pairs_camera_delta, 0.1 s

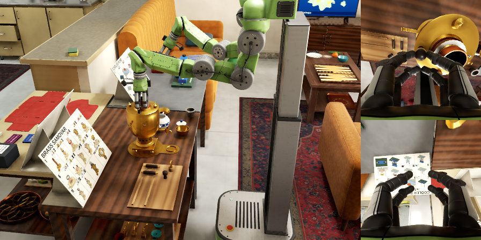R -118 -390 2301, -49 70 51, -20 48 -85, 30, tips 18 -23 147, 18 23 146, -18 23 147, -18 -23 146. L -186 -70 1808, 2 87 49, 2 -49 87, 19, tips 18 17 146, 18 -18 146, -18 -8 143, -18 9 143. Base. Camera 1111, -2 -87 -49

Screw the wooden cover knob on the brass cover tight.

R: position x=+0 y=+0 z=+0 grip=+1 thumb thumb_x=+0 thumb_y=+0 thumb_z=+0 index index_x=+0 index_y=+0 index_z=+0 middle middle_x=+0 middle_y=+0 middle_z=+0 ring ring_x=+0 ring_y=+0 ring_z=+0 | L: position x=+0 y=-1 z=+0 grip=-15 thumb thumb_x=+0 thumb_y=-10 thumb_z=-3 index index_x=+0 index_y=+15 index_z=-5 middle middle_x=+0 middle_y=+6 middle_z=-2 ring ring_x=+0 ring_y=-6 ring_z=-2 | base forward=+0 left=+0 turn_left=+0.0
